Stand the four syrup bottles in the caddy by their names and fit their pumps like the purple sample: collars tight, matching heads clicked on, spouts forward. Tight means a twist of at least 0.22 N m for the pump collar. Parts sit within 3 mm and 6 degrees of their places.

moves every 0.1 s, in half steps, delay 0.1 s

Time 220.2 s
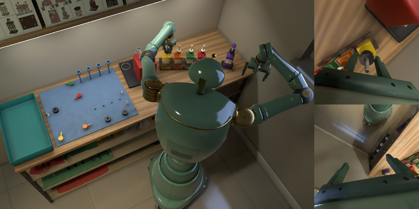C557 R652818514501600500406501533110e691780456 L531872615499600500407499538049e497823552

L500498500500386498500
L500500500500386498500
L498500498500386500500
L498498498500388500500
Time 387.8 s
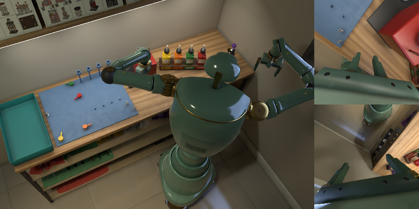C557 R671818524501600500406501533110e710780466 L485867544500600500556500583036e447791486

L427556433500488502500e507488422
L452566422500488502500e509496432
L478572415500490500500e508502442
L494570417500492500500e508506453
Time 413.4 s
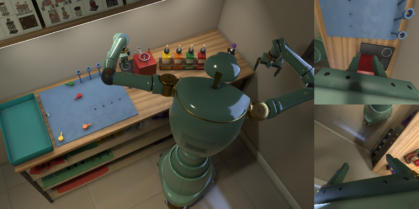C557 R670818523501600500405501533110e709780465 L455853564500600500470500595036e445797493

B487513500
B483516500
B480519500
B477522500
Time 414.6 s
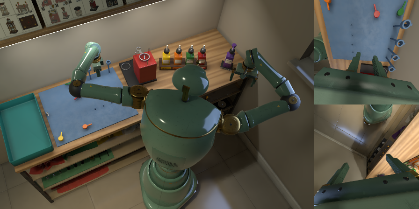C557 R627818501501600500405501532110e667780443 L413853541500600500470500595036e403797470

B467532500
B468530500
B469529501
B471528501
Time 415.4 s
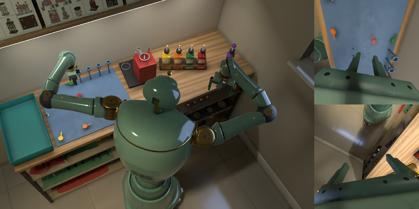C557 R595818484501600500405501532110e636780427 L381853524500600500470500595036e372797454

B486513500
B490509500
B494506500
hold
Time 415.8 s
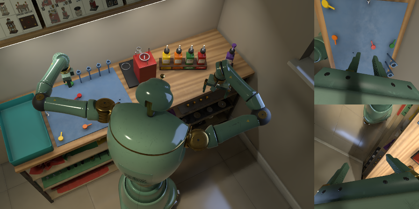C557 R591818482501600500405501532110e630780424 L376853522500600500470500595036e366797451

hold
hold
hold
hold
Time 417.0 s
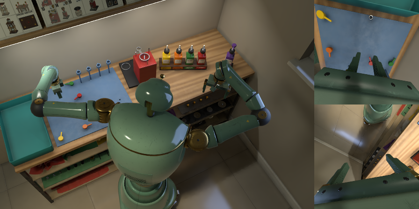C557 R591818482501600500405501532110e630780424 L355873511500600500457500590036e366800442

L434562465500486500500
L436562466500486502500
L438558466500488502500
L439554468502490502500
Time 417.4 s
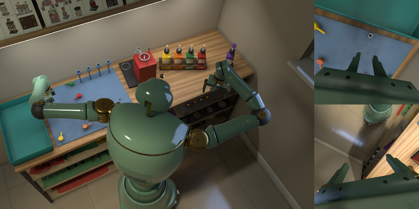C557 R591818482501600500405501532110e630780424 L339889502500600499447501585036e366803442

L452544475502492500500
L467530483500494500500
L482514490
hold
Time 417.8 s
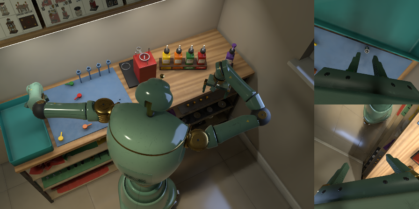C557 R591818482501600500405501532110e630780424 L333895499501600499444501583036e366805445

hold
hold
hold
L500510500e500512500
L498524498e501516504
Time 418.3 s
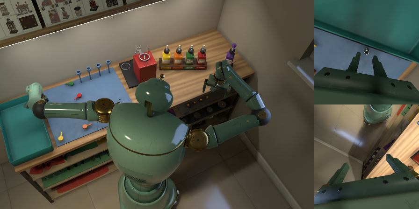C557 R591818482501600500405501532110e630780424 L333896499500600499444501583036e366807444

L497540495502500500500
L498552498502500500496
L500546500
L498534500
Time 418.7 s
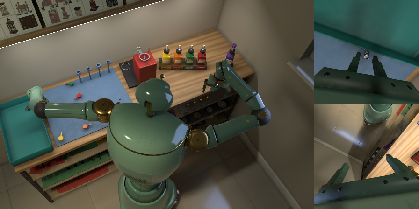C557 R591818482501600500405501532110e630780424 L332905498500600500444500583032e366810449

L500518498
L500504498
hold
L500498500500500500490
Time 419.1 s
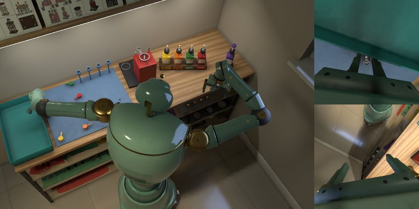C557 R591818482501600500405501532110e630780424 L332908498500600500444500583032e366811450

hold
L500500500
hold
hold
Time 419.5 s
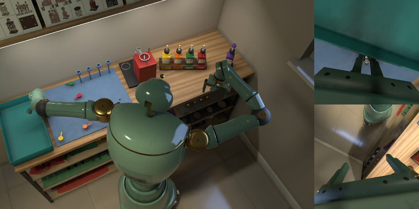C557 R591818482501600500405501532110e630780424 L332908498500600500444500583022e366811450

L500500500500500500478
hold
hold
hold
L502480500
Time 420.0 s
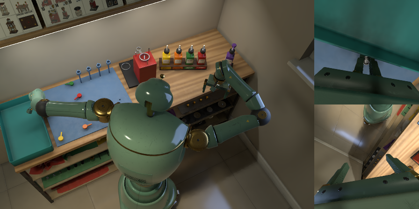C557 R591818482501600500405501532110e630780424 L332908498500600500444500583016e366811450

L505458503
L524444511
L546438524
L560436534
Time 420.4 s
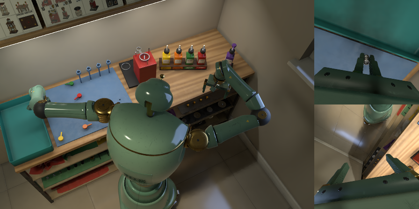C557 R591818482501600500405501532110e630780424 L339895502500600501444499583016e366806445

L568438537
L570438538
L570438538e500490500
L571438540
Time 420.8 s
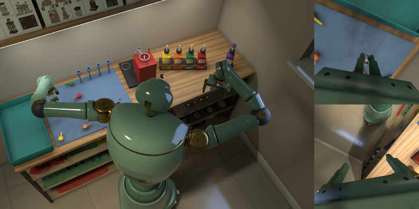C557 R591818482501600500405501532110e630780424 L354881511500600501444499583015e366801444

L571438540
L573438540
L571438540
L572438538
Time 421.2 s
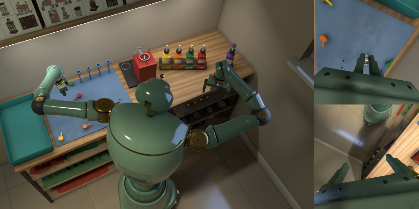C557 R591818482501600500405501532110e630780424 L370867520500600501444499583015e366799448

L568440537
L558448533
L544462524
L524480511
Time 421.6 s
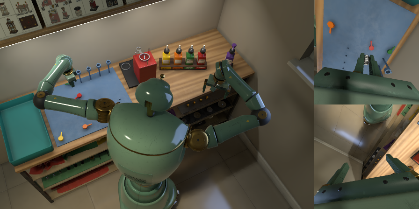C557 R591818482501600500405501532110e630780424 L381857526500600500444500583015e367798455

L507494504
hold
hold
hold
B502498500
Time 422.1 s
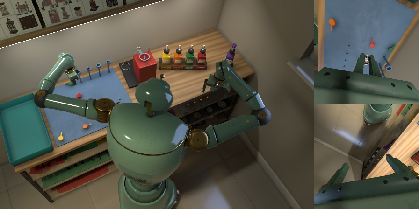C557 R591818482501600500405501532110e630780424 L382857527500600500444500583015e367798456

B506494500
L502498500 B511490500
B515486500
B519482500
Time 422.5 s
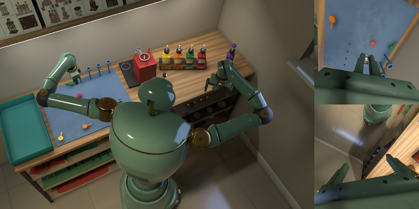C557 R596818485501600500405501532110e636780427 L387857530500600500444500583015e372798459

B522480500
B525477499
B528474499
B529473500
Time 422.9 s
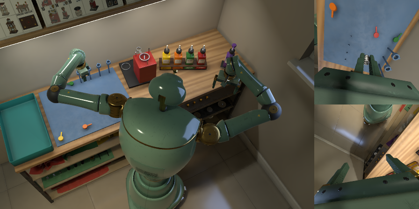C557 R611818493501600500405501532110e649780434 L402857538500600500444500583015e385798466

B530472500
B530472500
B529473500
B528474499
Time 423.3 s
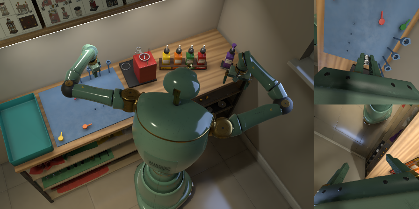C557 R628818501501600500405501532110e665780442 L418857546500600500444500583015e401798474

B526476499
B523478500
B520481500
B516485500
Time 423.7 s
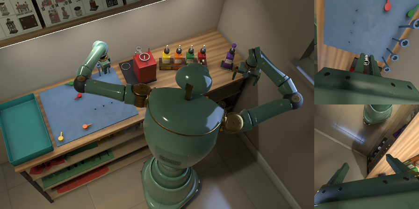C557 R640818508501600500405501533110e678780449 L431857553500600500444500583015e414798481

B512489500
B508493500
hold
hold
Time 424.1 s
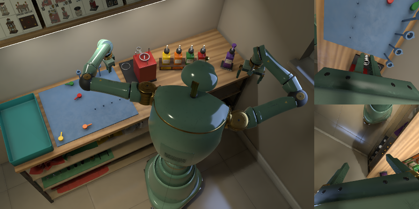C557 R643818509501600500405501533110e682780451 L434857555500600500444500583015e419798484

hold
hold
hold
L521488509
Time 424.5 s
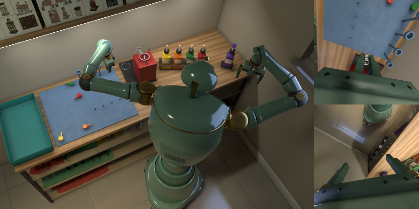C557 R643818509501600500405501533110e682780451 L434857555500600500444500583015e419798484

L543474518
L564464524
L578458529
L583454532
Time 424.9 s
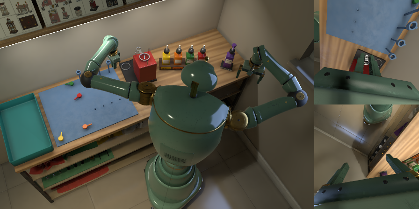C557 R643818509501600500405501533110e682780451 L447850560500600501444499583015e420799492

L585454535
L585454535
L585456535
L586460537
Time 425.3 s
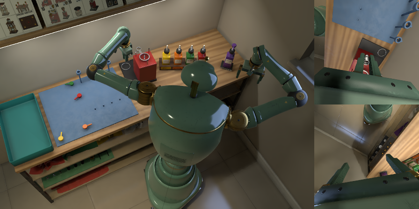C557 R643818509501600500405501533110e682780451 L468839569500600500444500583015e427802509

L587466541
L588474546
L587484550e561492569
L587494554e568492566
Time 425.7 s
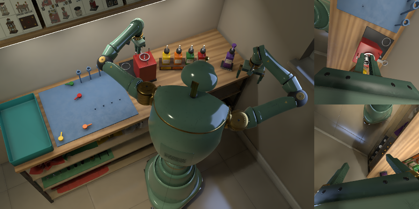C557 R643818509501600500405501533110e682780451 L487834580500600500444500583015e441802526

L584500555e574500563
L582512557
L579520560
L575530561
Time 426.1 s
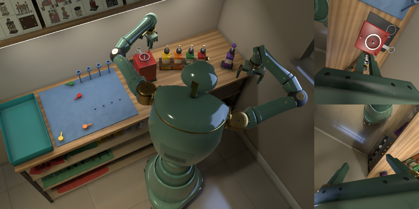C557 R643818509501600500405501533110e682780451 L504836591500600499444501583015e458803540

L573536561
L570540562
L570538564
L568540564504500499500
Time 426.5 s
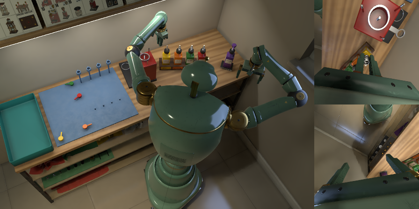C557 R643818509501600500405501533110e682780451 L522845607500600499444501583015e481806547

L563538559
L551532548
L536522534
L517512518
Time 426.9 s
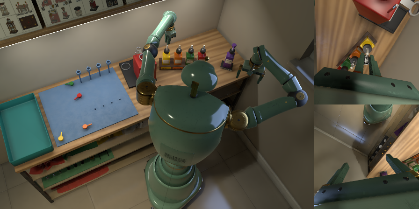C557 R643818509501600500405501533110e682780451 L532851615501600499444501583015e505804548

hold
L495500503
hold
hold
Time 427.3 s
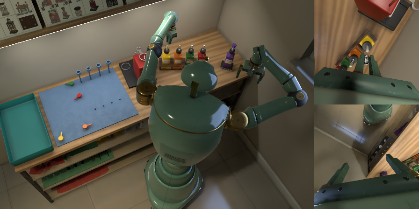C557 R643818509501600500405501533110e682780451 L532852616500600501444500583015e507804548

hold
hold
hold
hold
L493512494
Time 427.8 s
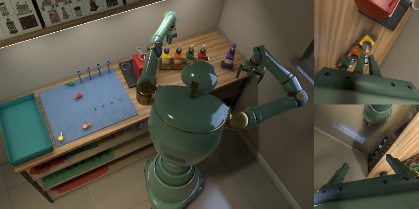C557 R643818509501600500405501533110e682780451 L532852616500600501444500583015e507804548

L485526493498500502500
L487530495
L497524497
L500514498
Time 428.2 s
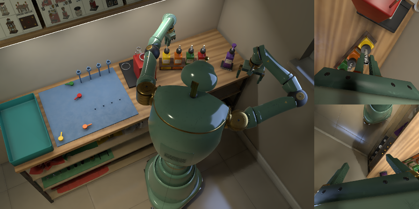C557 R643818509501600500405501533110e682780451 L530857615500600500444500583015e503807548

hold
L500510500500500500500
hold
hold
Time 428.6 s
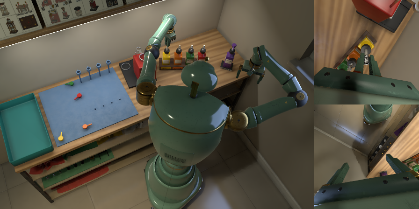C557 R643818509501600500405501533110e682780451 L530857615500600500444500583015e503808548

L500504498
L500498500
L498496500
hold
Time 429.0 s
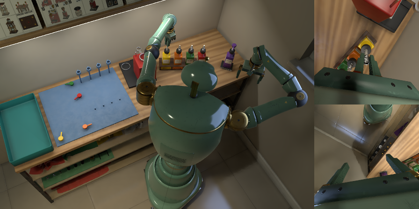C557 R643818509501600500405501533110e682780451 L530857615500600500444500583015e503808548

L498502500
L498506500
L498506500
L498510500
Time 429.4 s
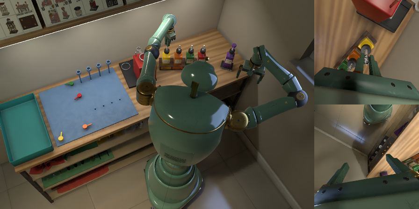C557 R643818509501600500405501533110e682780451 L530857615500600500444500583015e503808548

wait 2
L498504500
L498498500
L500496498
L501498496
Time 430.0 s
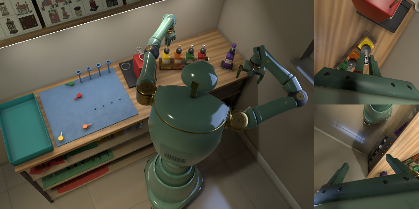C557 R643818509501600500405501533110e682780451 L530857615500600500444500583015e502808549

L501502496
L500504498
L500506498
L500506498
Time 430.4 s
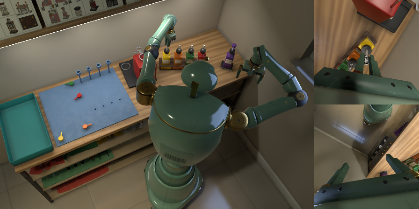C557 R643818509501600500405501533110e682780451 L530858615500600500444500583015e502809548

L498504500
hold
hold
hold
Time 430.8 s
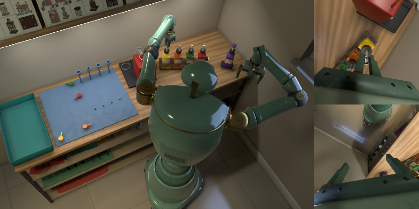C557 R643818509501600500405501533110e682780451 L530858615500600500444500583015e502809548

L500512498
L500526498
L500532500
L500530500
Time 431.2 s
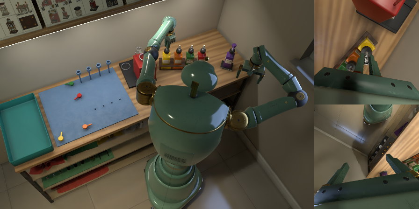C557 R643818509501600500405501533110e682780451 L530864615500600500444500583015e502811548

L500526500
L500520500
L500510500
hold
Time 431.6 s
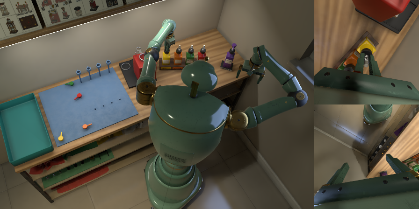C557 R643818509501600500405501533110e682780451 L530868615500600500444500583015e503813548

L498500498
hold
hold
L500500500500500500517
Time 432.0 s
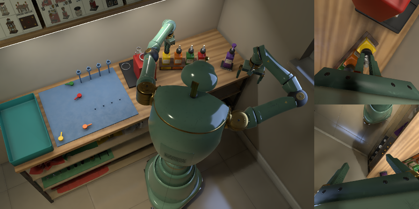C557 R643818509501600500405501533110e682780451 L530868615500600500444500583015e502814548

hold
hold
hold
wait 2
L500478498
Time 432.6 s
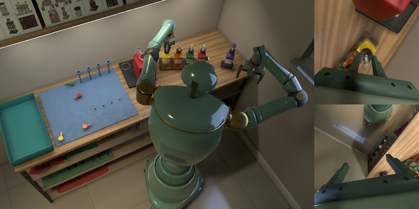C557 R643818509501600500405501533110e682780451 L530868615500600500444500583032e502813548

L500454498
L498434500
L494418499500498500505
L480402496500496500500
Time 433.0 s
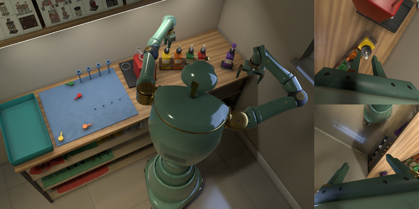C557 R643818509501600500405501533110e682780451 L529851615500600501443499582037e501807549

L459396493498494500500
L424416490498492500500
L398444488500490500500
L382474489500490500500e400496488
